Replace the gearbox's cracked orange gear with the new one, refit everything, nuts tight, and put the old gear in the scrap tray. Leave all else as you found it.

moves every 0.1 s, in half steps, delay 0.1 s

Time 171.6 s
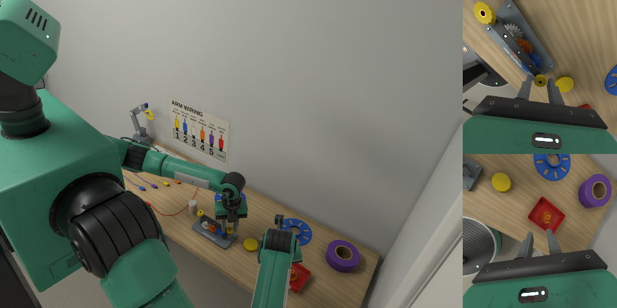C535 R547710396522591535596474506029e506674290 L506724442500600500599500517033e418668473

hold
L496498500
hold
hold
L496498500500550500500
L496498500500600500500
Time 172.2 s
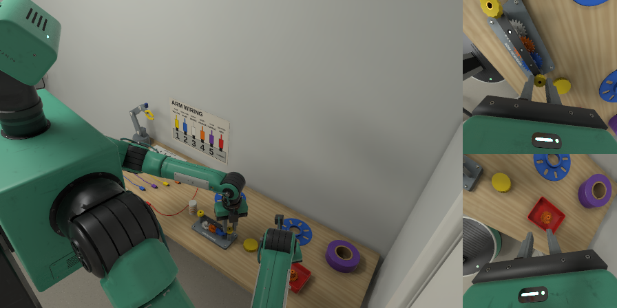C535 R547710396522591535596474506029e506674290 L507724442501600500598500521025e418668473

L496498500500624500500
L496498500500626500500e515468519
L496498500500628500500
L494498499500626500500
L494498499500626500500
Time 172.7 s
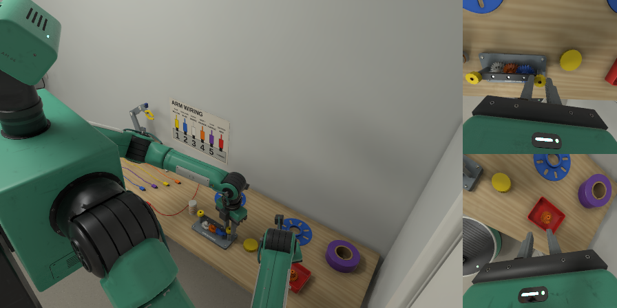C535 R547710396522591535596474506029e506674290 L507724442500600500563500423025e421660479

L494498499500626500500
L493498501500626500500
L493498501500626500500
L493498501500626500500
L493498501500628500500
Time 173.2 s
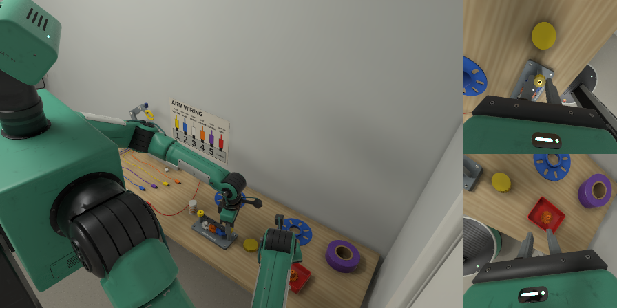C535 R547710396522591535597474506029e506674290 L507724442501600500458500409025e424651483

L495498502502626501500
L495498502502626501500e512478502
L495498502500626500500
L495498502500626500500
L495498502500626500500
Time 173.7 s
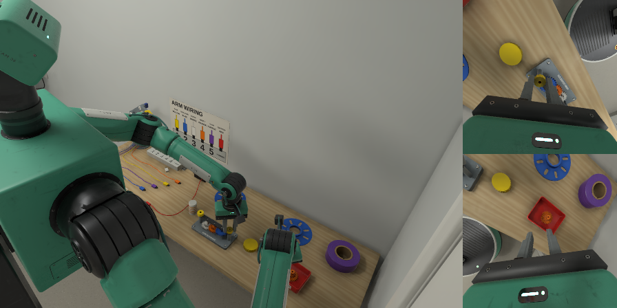C535 R547710396522591535597474506029e506674290 L507724442500600499400500499025e427645485

L495498502500626500500
L495498502500626500500
L495498502500618500500
L496498500501578498500
hold
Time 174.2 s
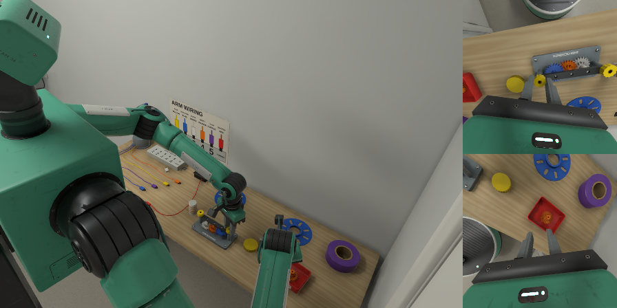C535 R547710396522591535596474506029e506674290 L507724442500600500444500583025e430638486

L496498500500506500500
hold
hold
L496498500500500500514
L496498500500500500508
L497498501
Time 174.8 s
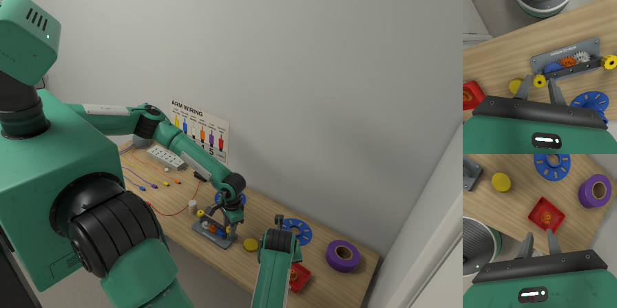C535 R547710396522591535596474506029e506674290 L506724442500600500455500589038e430638486

hold
L498498499500492500500
L498498499500452500500
L497498501500406500500
L497498501500382500500
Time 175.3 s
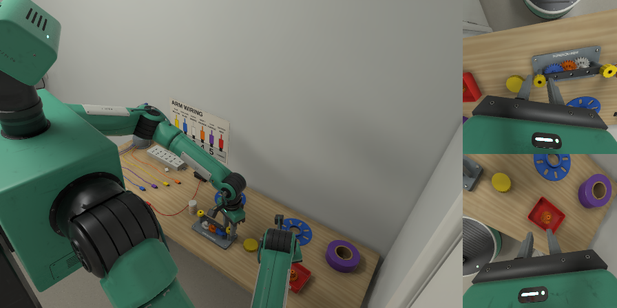C535 R547710396522591535597474506029e506674290 L506724442500600500436500577033e430638486

L497498501500376500500
L498498499500374500500e488530493
L496498500500376500500
L497498501501376498500
L497498501503376499500
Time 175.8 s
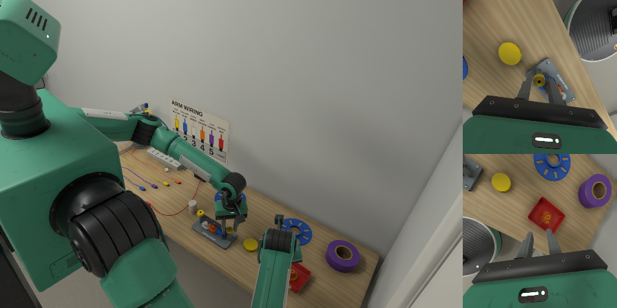C535 R547710396522591535596474506029e506674290 L506724442500600500403500476033e427645485

L498498499500376500500
L498498499500376500500
L497500501500376500500
L496500500500376500500
L497498501501374498500
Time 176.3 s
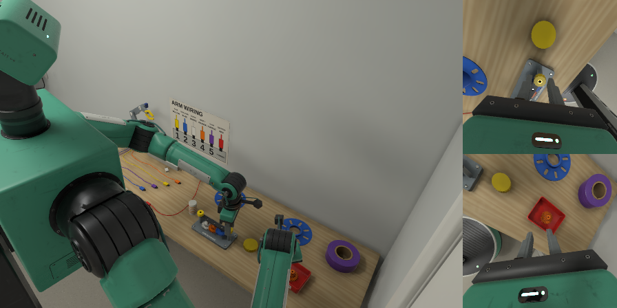C535 R547710396522591535597474506029e506674290 L507724442500600499479499402033e425651483

L497498501503374499500e488536480
L498498499502376501500
L496498498500376500500
L497498501501376498500
L497500501500376500500
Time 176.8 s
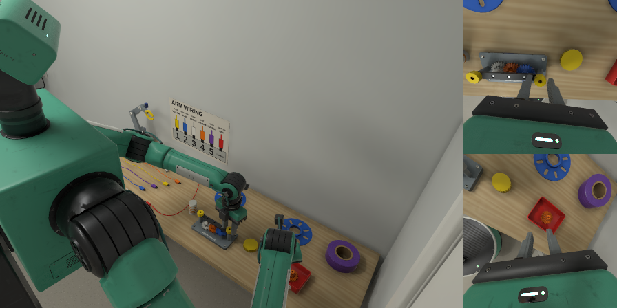C535 R547710396522591535596474506029e506673290 L506724442500600500579500439033e421660479

L498498499500376500500
L498498499502384501500
L498498499502418501500
L497498501500458500479
L497498501501484498500
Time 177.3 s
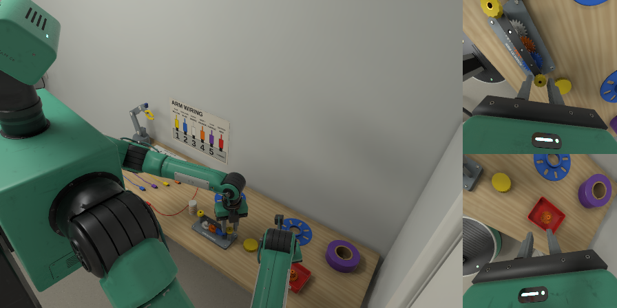C535 R547710396522591535597474506029e506674290 L507724442500600500596500527033e418667473

hold
L496500500
hold
L496500500500500500500
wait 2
L496500500500550500500
L496500500500600500500
L496500500500624500500e513470523
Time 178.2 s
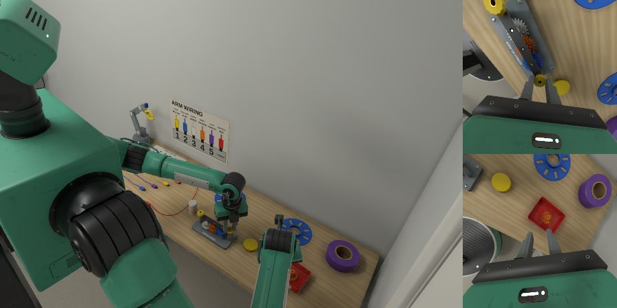C535 R547710396522591535596474506029e506674290 L507724442500600500598500519024e418667473

L496500500500626500500
L496500500500626500500
L496500500500626500500
L494500499500626500500
L494500499500626500500
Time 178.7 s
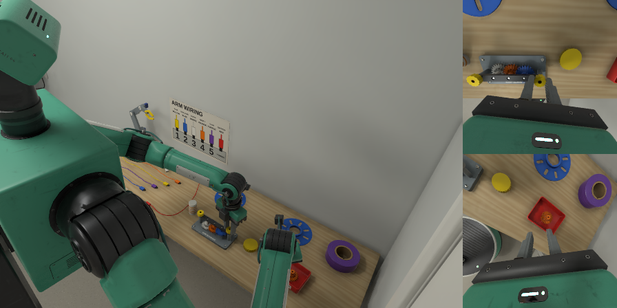C535 R547710396522591535596474506029e506674290 L507724442500600500560500420024e422658479

L494500499500626500500
L493500501499626502500
L493500501499628502500
L493500501500628500500
L493500501499626502500
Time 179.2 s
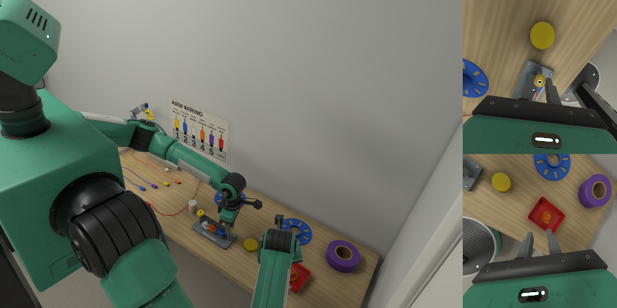C535 R547710396522591535596474506029e506674290 L507724442501600500454500411024e425650483

L495500502499626502500e512480502
L495500502500626500500
L495500502502626501500
L495500502502626501500
L495500502502626501500
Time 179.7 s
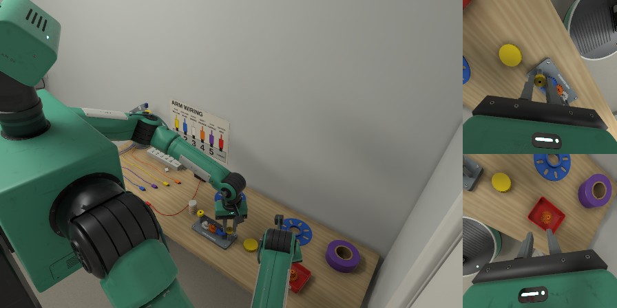C535 R547710396522591535596474506029e506674290 L507724442501600500400501502024e428643485

L495500502500626500500
L495500502500626500500
L496500500502626501500
L496500500500618500500
L496500500500576500500
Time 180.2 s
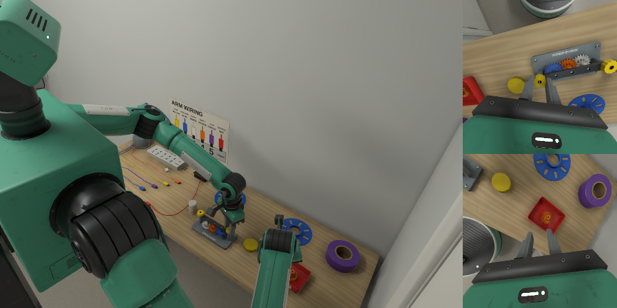C535 R547710396522591535596474506029e506674290 L507724442500600500459500591024e430637486

L496500500500530500500
L496500500500506500500
hold
L496500500500500500515
L496500500500500500509
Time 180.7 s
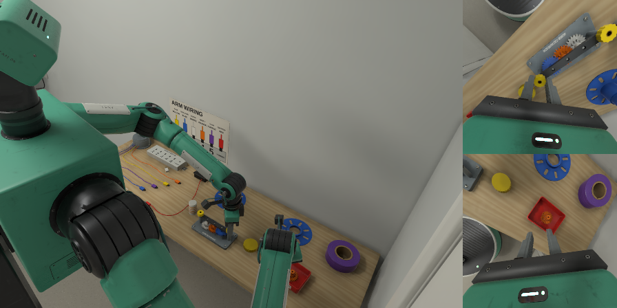C535 R547710396522591535596474506029e506674290 L507725442500600500492500600024e431636486

hold
hold
L498498499500492500500
L498498499500452500500
L498498499500410500500
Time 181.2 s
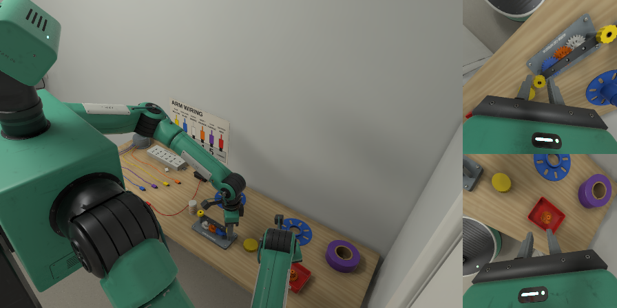C535 R547710396522591535596474506029e506674290 L506725442500600500490500600033e431636486

L497496501500386500500
L497498501500382500500e488526496
L497498501501380498500
L496500500500380500500
L498498499500382500500
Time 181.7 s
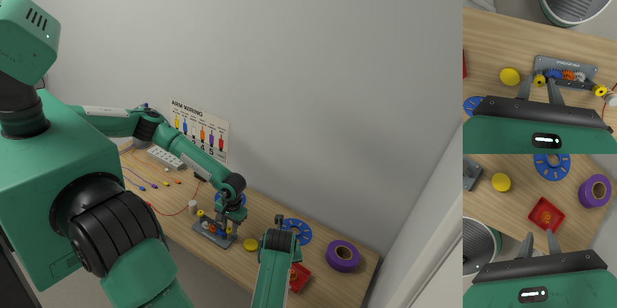C535 R547710396522591535596474506029e506674290 L506725442500600500413500550033e429641485

L498498499500382500500
L497498501501380498500
L497498501501382498500
L497498501500382500500
L496500498500382500500
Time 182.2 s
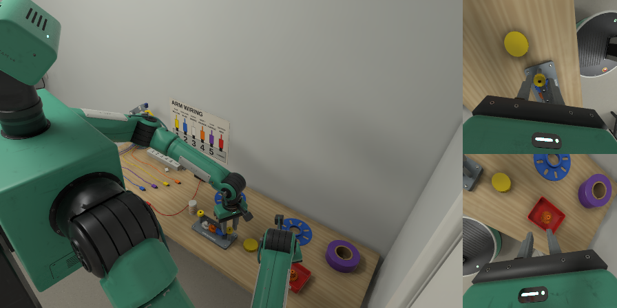C535 R547710396522591535597474506029e506674290 L506725442500600500415500447033e426646484

L497498501500380500500e489532487
L498498499500380500500
L497498501502382501500
L497500501503382499500
L497500501501382498500
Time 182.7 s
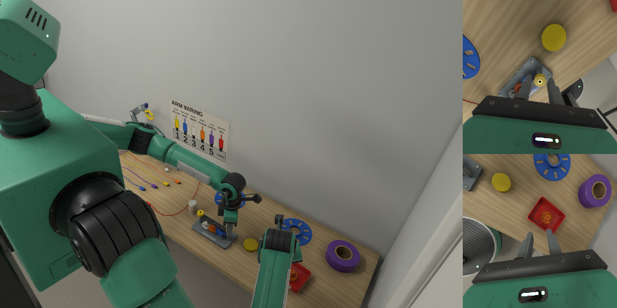C535 R547710396522591535596474506029e506673290 L507725442500600500506500400033e423654482

L497498501500380500500
L496498498500380500500
L496498498502382501500
L498498499500382500500e490538472
L498498499500382500500
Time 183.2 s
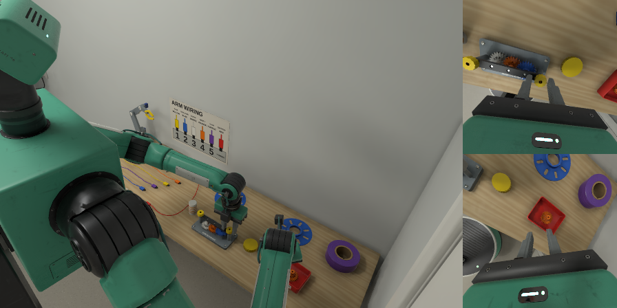C535 R547710396522591535596474506029e506673290 L506725442500600500591500458033e420662478

L497500501502382501500
L497498501503382499500
L497498501501380498500
L496498498500386500500
L498498499500422500500
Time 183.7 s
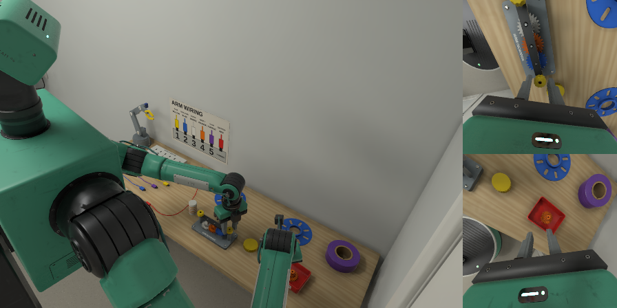C535 R547710396522591535596474506029e506674290 L507725442500600500580500560033e417671470

L498498499500460500479
L497498501500484500500
hold
hold
hold
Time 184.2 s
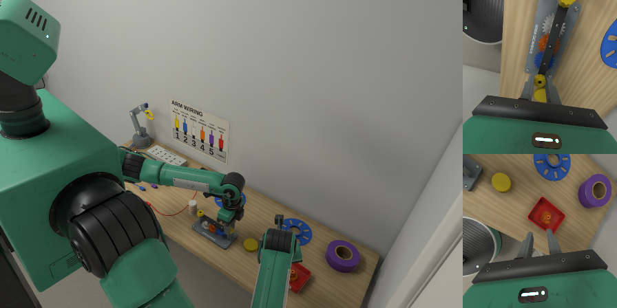C535 R547710396522591535596474506029e506674290 L507725442500600500551500586024e416674467

hold
L497500501500550500500
L497500501500600500500
L496500500500624500500
L496500500500624500500
L496500500500624500500
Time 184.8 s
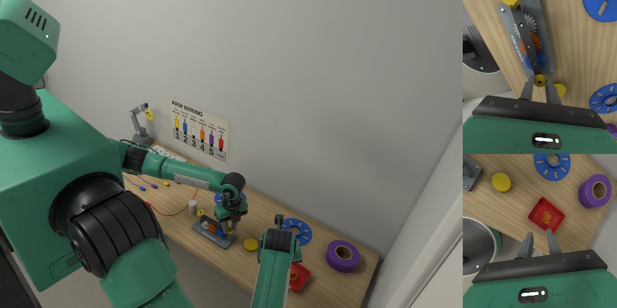C535 R547710396522591535596474506029e506674290 L507725442500600500594500534024e418669472

L496500500500626500500
L496500500500626500500
L496500500500624500500e511472517
L496500500500624500500
L496500500498626499500
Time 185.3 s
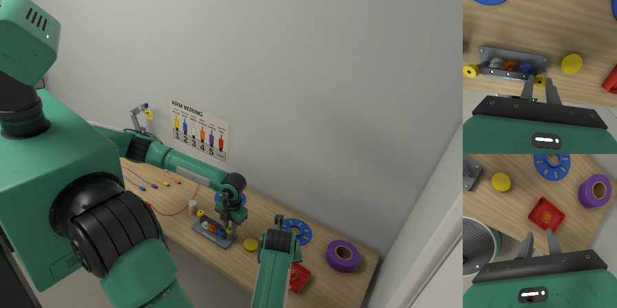C535 R547711396522591535597474506029e506674290 L507725442500600500572500430024e421660478

L494500499498624499500
L494500499500624500500
L494500499500624500500
L493500501500626500500
L493500501500626500500
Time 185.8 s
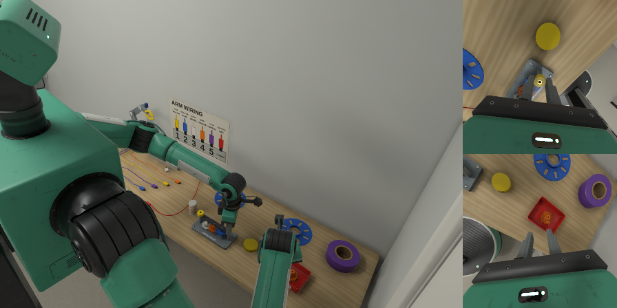C535 R547710396522591535596474506029e506674290 L507725442501600500469500405024e424652483

L495500502502626501500
L495500502502624501500
L495500502500624500500
L495500502500624500500
L495500502500626500500
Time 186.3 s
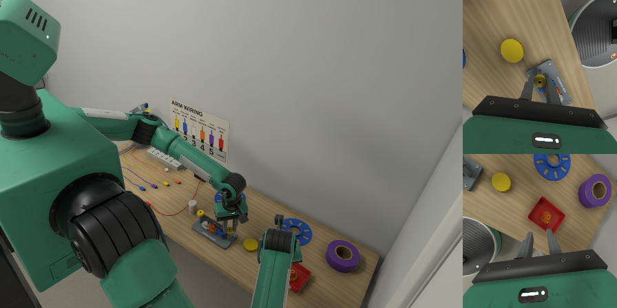C535 R547710396522591535596474506029e506674290 L507725442500600499401500487024e428644485

L495500502500626500500
L495500502500624500500e507486499
L495500502500624500500
L495500502500624500500
L496500500500626500500
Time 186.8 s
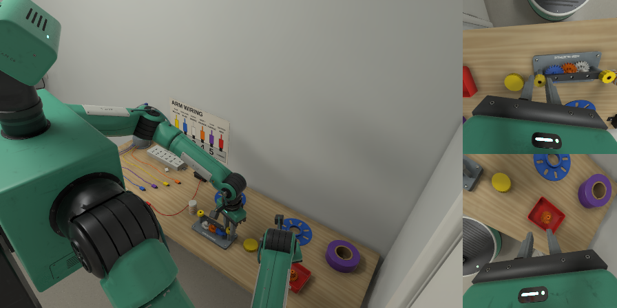C535 R547710396522591535596474506029e506674290 L507725442500600500446500584024e430639485

L496500500500618500500
L496500500500576500500
hold
hold
L496500500500500500500
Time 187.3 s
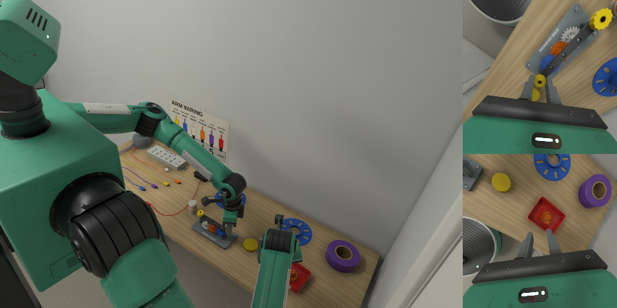C535 R547710396522591535597474506029e506674290 L507725442500600500510500600024e432635486

hold
L496500500500500500514
L496500500501500498509
L498498499501492498500
L498496499500450500500
L498498499500404500500
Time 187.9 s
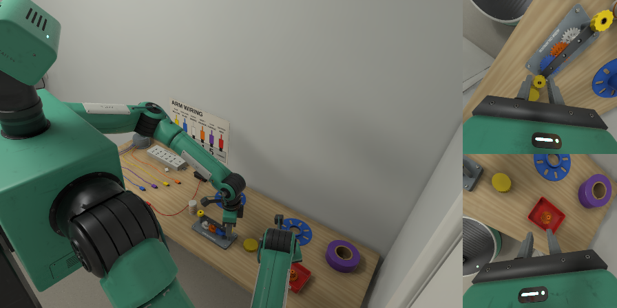C535 R546710396522591535596474506029e506674290 L506725442500600500505500600033e431635486

L497498501500382500500
L497498501500378500500
L497498501500378500500
L498498499500376500500
L498498499500376500500
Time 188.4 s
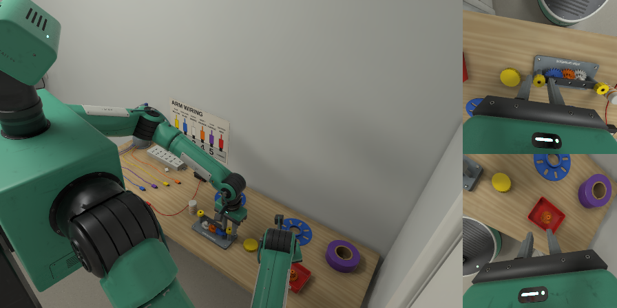C535 R547710396522591535596474506029e506674290 L506725442500600500415500553033e430639485

L498498499500376500500e490530493
L496498500500376500500
L496498500502378501500
L497498501503378499500
L498498499501376498500
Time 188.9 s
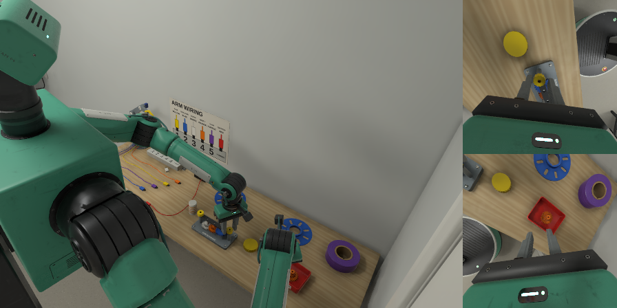C535 R546710396522591535596474506029e506674290 L506725442499600500415499447033e427646484

L498500499501378498500
L497500501500378500500
L497498501500378500500
L497498501500376500500e488534484
L498498499501376498500
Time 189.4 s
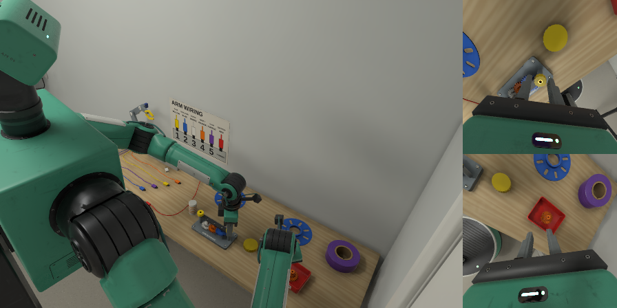C535 R547710396522591535596474506029e506674290 L507725442500600500509500400033e424652482

L496500498502378501500
L497498501502378501500
L498498499500378500500
L498498499501376498500
L496498500500376500500
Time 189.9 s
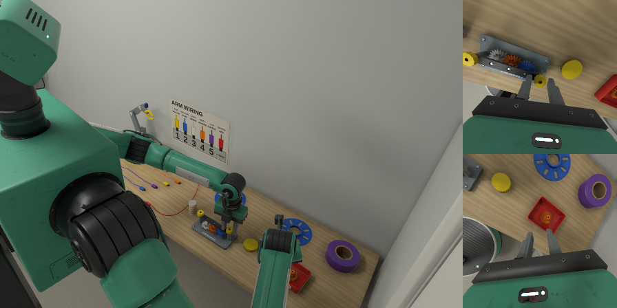C535 R547710396522591535597474506029e506674290 L507725442500600499593500464033e421661478

L496498498500378500500e489538467
L498500499502378501500
L498500499502378501500
L497500501502384501500
L496498500501418498500
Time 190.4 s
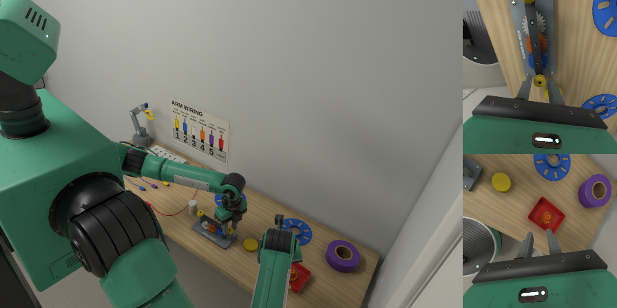C535 R547710396522591535596474506029e506674290 L507725442500600500573500568033e418670470

L496498500501458498479
L497498501500486500500
hold
L498498499500500500500
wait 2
L498498499500548500500
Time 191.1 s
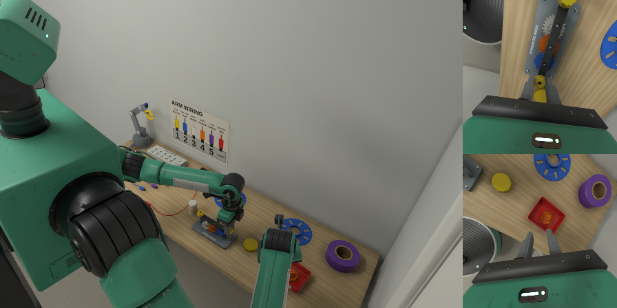C535 R546710396522591535596474506029e506674290 L506725442500600500551500586024e416673467

L498498499500594500500
L498498499500616500500
L498498499500616500500
L496498498500616500500
L496498498500618500500
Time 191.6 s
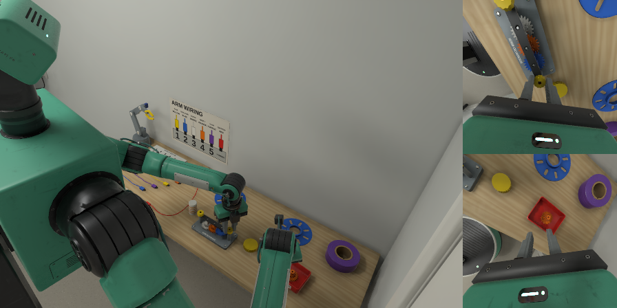C535 R547710396522591535596474506029e506674290 L507725442500600500596500529024e419667473

L495498497500618500500
L495498497500616500500
L495498497499616502500
L495498497499616502500e509476512
L492498498499618502500
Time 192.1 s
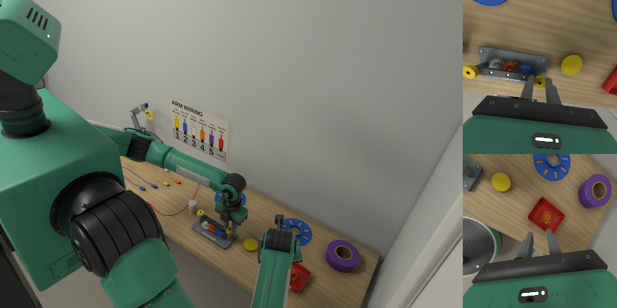C535 R547710396522591535597474506029e506674290 L507725442501600500573500431024e422658479

L492498498499618502500
L492498498499618502500
L491498500499616502500
L493498501500616500500
L493498501500618500500
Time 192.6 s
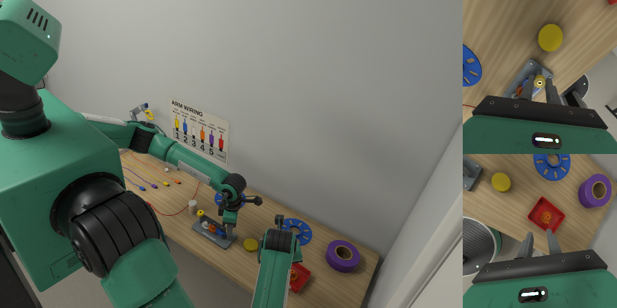C535 R547710396522591535597474506029e506674289 L507725442501600500476500403024e425651483

L492498502500618500500
L492498502502616501500
L494498503502616501500
L494498503502616501500
L494498503502616501500
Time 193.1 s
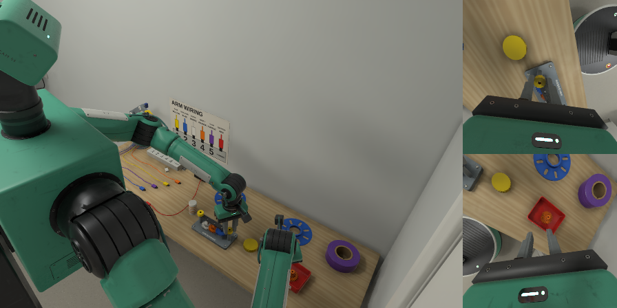C535 R547710396522591535597474506029e506674290 L507725441501600499404501473024e427644485

L494498503502616501500
L495498504502618501500
L495498504502616501500
L496498503501610498500
L496498503501602498500
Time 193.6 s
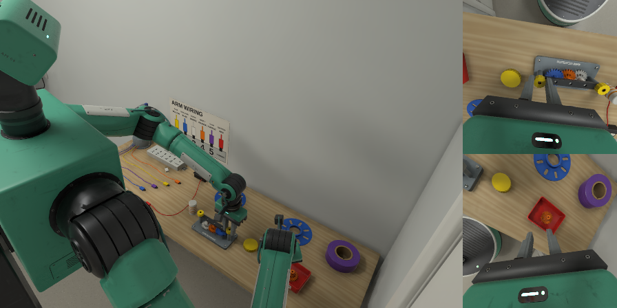C535 R546710396522591535596474506029e506674290 L506725441500600499429500570024e430638485

L496498503500594500500
L497498501502584501500
L497498501502574501500
L497498501501566498500
L497498501500554500500
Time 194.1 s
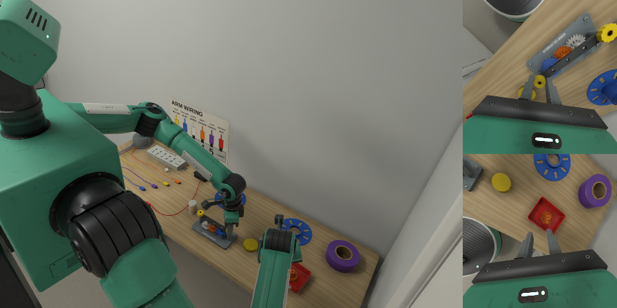C535 R547710396522591535596474506029e506674290 L506725442500600500499500600025e432635485

L497498501500542500500
L498498499500524500500
hold
hold
L498498499500502500515
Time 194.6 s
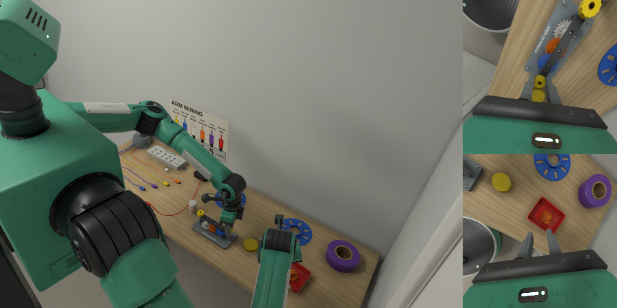C535 R547710396522591535596474506029e506674290 L506725442500600500529500596024e432634485

L498498499500502500509
hold
hold
L497498501501492498500
L497498501501458498500
